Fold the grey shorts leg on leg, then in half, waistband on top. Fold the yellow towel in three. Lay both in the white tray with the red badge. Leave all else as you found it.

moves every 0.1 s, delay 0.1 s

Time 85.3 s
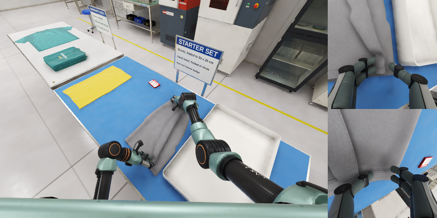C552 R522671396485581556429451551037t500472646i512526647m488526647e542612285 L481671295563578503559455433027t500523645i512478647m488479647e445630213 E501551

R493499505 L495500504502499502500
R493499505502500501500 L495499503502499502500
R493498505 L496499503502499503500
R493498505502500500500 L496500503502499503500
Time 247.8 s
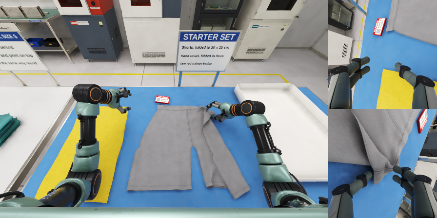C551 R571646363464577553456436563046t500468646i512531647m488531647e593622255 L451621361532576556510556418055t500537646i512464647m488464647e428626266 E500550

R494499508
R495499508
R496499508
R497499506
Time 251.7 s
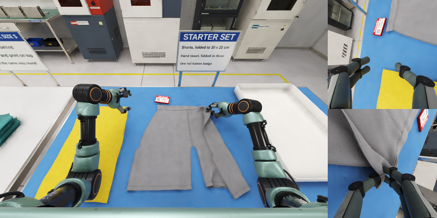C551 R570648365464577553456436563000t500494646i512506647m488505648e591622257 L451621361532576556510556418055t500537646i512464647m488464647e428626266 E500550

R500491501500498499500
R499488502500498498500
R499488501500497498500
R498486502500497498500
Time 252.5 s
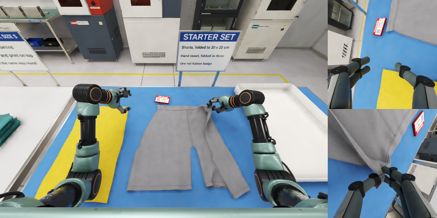C551 R568638368464579549446439559000t500494646i512506647m488505648e590620264 L451621361532576556510556418055t500537646i512464647m488464647e428626266 E500550

R494483503500495497500
R493483503500495498500
R493484503500495498500
R492485503500495497500
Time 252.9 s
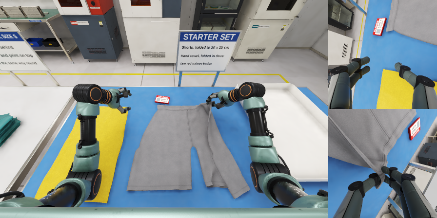C551 R566631369464581547440442555000t500494646i512506647m488505648e587618270 L451621361532576556510556418055t500537646i512464647m488464647e428626266 E500550

R491485504500495497500
R490485504499495497500
R487484504499494498500
R485484504498494498500
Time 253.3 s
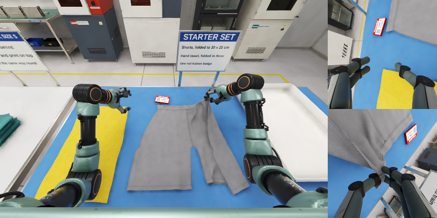C551 R561625371463583543433445550000t500494646i512505647m488505648e582616277 L451621361532576556510556418055t500537646i512464647m488464647e428626266 E500550

R484485504498495498500
R489490502498497498500
R496496500
hold
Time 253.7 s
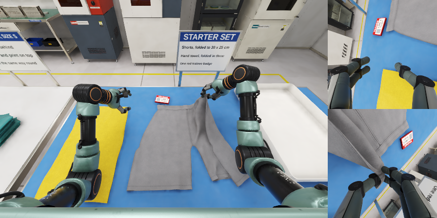C551 R557621373464585539430448548000t500494646i512505647m488505648e577614282 L452621361532576556510556418055t500537646i512464647m488464647e429626266 E500550

hold
hold
hold
hold
R491494501499498499500
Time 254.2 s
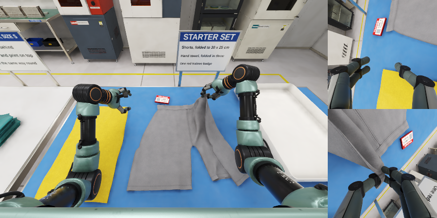C551 R557621373463585539430448548000t500494646i512505647m488505648e577614282 L451621361532576556510556418055t500537646i512464647m488464647e428626266 E500550

R483489503498495498500
R478488505498494498500
R477491504497494498500
R477494503497494498500
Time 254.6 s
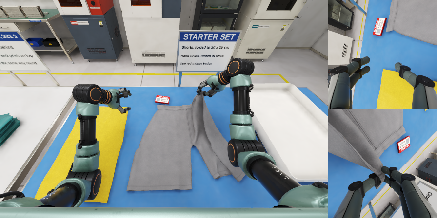C551 R549618374463587533425451544000t500494646i512505647m488505648e569610288 L451621361532576556510556418055t500537646i512464647m488464647e428626266 E500550

R477496503498495498500
R476498502498495498500
R475499502499494498500
R474499502499494498500
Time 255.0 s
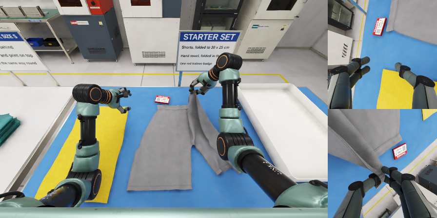C551 R539617376463589527420454540000t500494646i512505647m488505648e561608292 L451621361532576556510556418055t500537646i512464647m488464647e428626266 E500550

R474499502498495498500
R475500502498495499500
R475501501499495499500
R477503500499496500500
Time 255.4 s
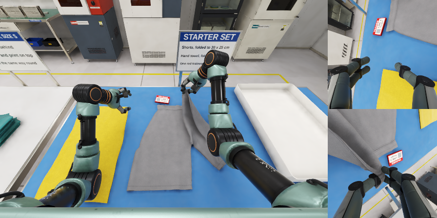C551 R527618377463590522416458534000t500494646i512505647m488505648e550604295 L451621361532576556510556418055t500537646i512464647m488464647e429626266 E500550

R478504500498496500500
R479507500498496499500
R479510500498496499500
R480514500498497500500
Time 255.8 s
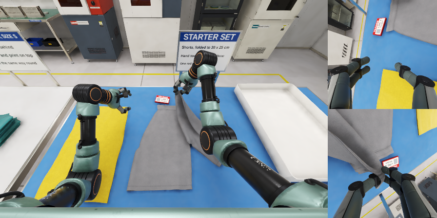C551 R518621377463591517414459530000t500494646i512505647m488505648e546602295 L451621361532576556510556418055t500537646i512464647m488464647e428626266 E500550

R482515500498497500500
R484515500498497500500
R485515500498497500500
R486515499498497500500
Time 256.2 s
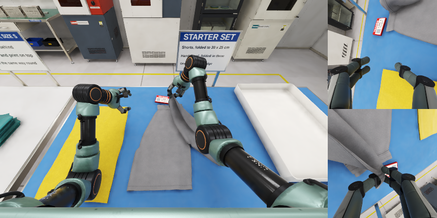C551 R510629378462592511412460527000t500494646i512505647m488505648e540600296 L451621361532576556510556418055t500537646i512464647m488464647e429626266 E500550

R487514499498498499500
R489513499499498499500
R490513499499498499500
R491513499499498499500
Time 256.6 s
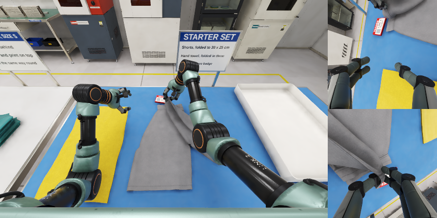C551 R505635378463593508411462525000t500494646i512505647m488505648e538598296 L452621361532576556510556418055t500537646i512464647m488464647e429626266 E500550

R492512499499499499500
R494511499499499499500
R495511499499499499500
R496510499499499499500
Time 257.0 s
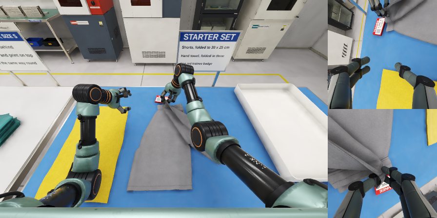C551 R501641378465593505410464524000t500494646i512505647m488505648e537596297 L452621361532576556510556418055t500537646i512464647m488464647e429626266 E500550

R496508499500499499500
R498504498500499499500
hold
R500499499
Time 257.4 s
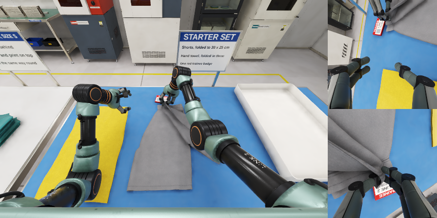C551 R500643378466594504409466523000t500494646i512505647m488505648e536595297 L452621361532576556510556418055t500537646i512464647m488464647e429626266 E500550

hold
hold
R503495498500501501500
R506490498500501502500
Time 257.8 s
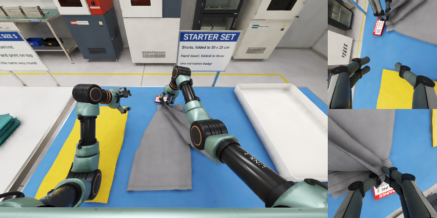C551 R500643378465594504409465524000t500494646i512505647m488505648e536596297 L452621360532576556510556418055t500537646i512464647m488464647e429626266 E500550

R508488498500501503500
R510487498500502504500
R511486498500502505500
R512485498501502505500
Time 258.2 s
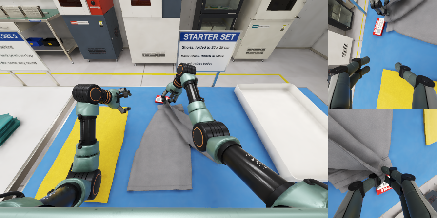C551 R504637378460591505412460526000t500494646i512505647m488505648e539598297 L452621361532576556510556418055t500537646i512464647m488464647e429626266 E500550

R514484498501502504500
R516484498501503504500
R517484497500503505500
R519484497500503505500
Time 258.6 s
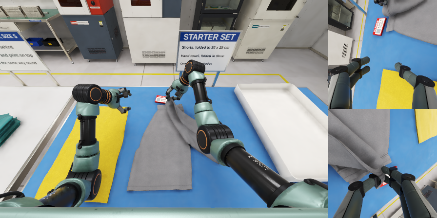C551 R510631377454589508416454529000t500494646i512505647m488505648e544601296 L452621361532576556510556418055t500537646i512464647m488464647e429626266 E500550

R521483497501502505500
R523484497501503505500
R525484497501503505500
R527484498501503505500
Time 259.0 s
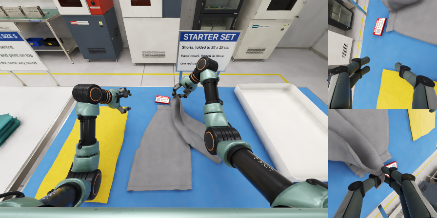C551 R520624376449585512421448532000t500494646i512505647m488505648e552603295 L451621361532576556510556418055t500537646i512464647m488464647e428626266 E500550

R529485497501503505500
R529487497501503505500
R528492497501503505500
R529495497500503505500
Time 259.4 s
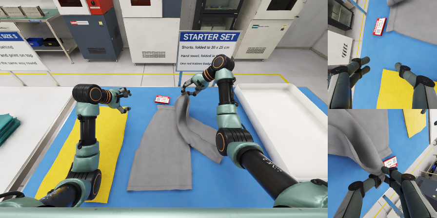C551 R532619376443581516427442535000t500494646i512505647m488505648e563605294 L451621361532576556510556418055t500537646i512464647m488464647e428626266 E500550

R530498497500504505500
R529500497499504505500
R528503496499503505500
R529505497499503505500
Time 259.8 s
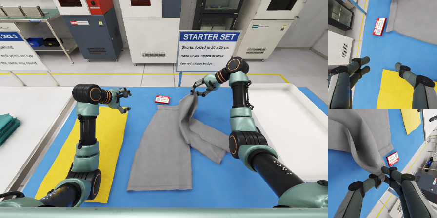C551 R544619375438577518433437539000t500494646i512505647m488505648e575606291 L451621361532576556510556418055t500537646i512464647m488464647e428626266 E500550

R527505497499503505500
R525505497499503505500
R524507497499502504500
R522508497499501503500
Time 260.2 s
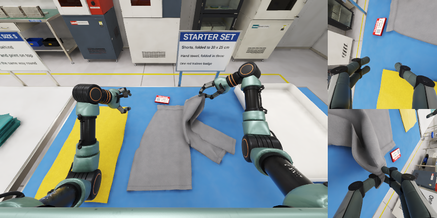C551 R554622374434573519439433543000t500494646i512505647m488505648e582606288 L451621361532576556510556418055t500537646i512464647m488464647e428626266 E500550

R520509497499501503500
R518510497499501503500
R516512498499501502500
R513512498499501502500
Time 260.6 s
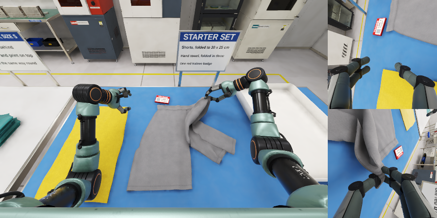C551 R564627373431570519443431545000t500494646i512505647m488505648e589605286 L451621361532576556510556418055t500537646i512464647m488464647e428626266 E500550

R511510498
R509508497500501501500
R505504498
R502501498500500500500
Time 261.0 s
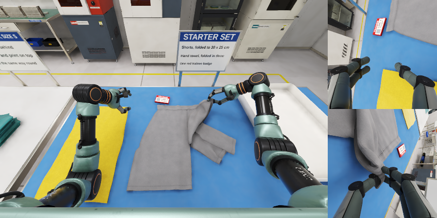C551 R568631373430569519445430546000t500494646i512505647m488505648e591605285 L451621361532576556510556418055t500537646i512464647m488464647e428626266 E500550

R500499499
hold
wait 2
R500500499 L500500496501503501500t500499500i500501500m500501500
R501501499499499501500 L500501493501506503500
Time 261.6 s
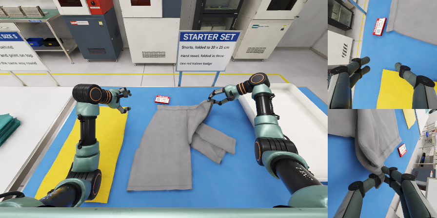C551 R568631373430569519445430546000t500494646i512505647m488505648e591605285 L451621361532576556510556418055t500537646i512464647m488464647e428626266 E500550

R501501499498499502500 L500503490501508504500t500496499i500503499m500503499
R501502500 L501503489501510504500t500497500i500503500m500503500
R502503499499499502500 L502504487502512505500t500495499i500504500m500504500
R503503499498499502500 L502504486502513506500t500498500
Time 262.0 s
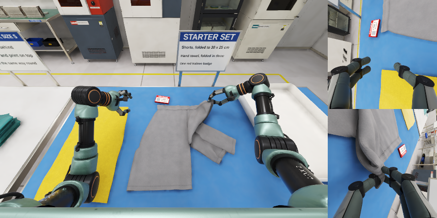C551 R569633373428567517446430546000t500494646i512505647m488505648e591603286 L452622356535577553495558419050t500533645i512467646m488467646e426627263 E500550

R503503499498499502500 L501505485502513506500t500495500i500503500m500503500
R503503499498499502500 L501505485502514507500t500499500
R503504500498499503500 L502505485502514507500t500497500i500503500m500503500
R503504500498499503500 L502505484502514506500t500501500i500500501m500500501
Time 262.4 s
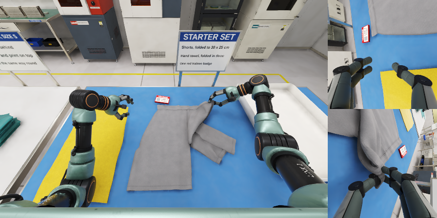C551 R570634373426566514447430548000t500494646i512505647m488505648e591601288 L453624351537579549476559423043t500530645i512470646m488470646e424628260 E500550

R502504500499499502500 L502504485502514506500t500496500i500502500m500502500
R502503499499499501500 L502504486502513506500t500499500i500502500m500502500
R502503499499499501500 L502504487502512505500t500497499i500504499m500504499
R502503499498499502500 L501503488501511505500t500499500i500503500m500503500
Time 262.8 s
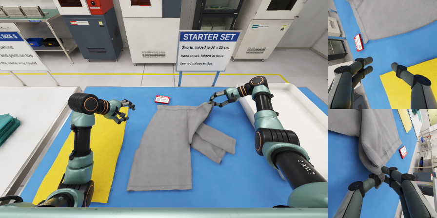C551 R571637373423563511449429548000t500494646i512505647m488505648e591597291 L454627344539581543453558434039t500528645i512472647m488472647e423629256 E500550

R502502499 L500503490501509504500t500497500i500503500m500502500
R501500499499499501500 L501502492501507503500t500501501i500499500m500499500
L500501495501504502500t500501500i500500501m500500501
Lt500501500i500499500m500500501
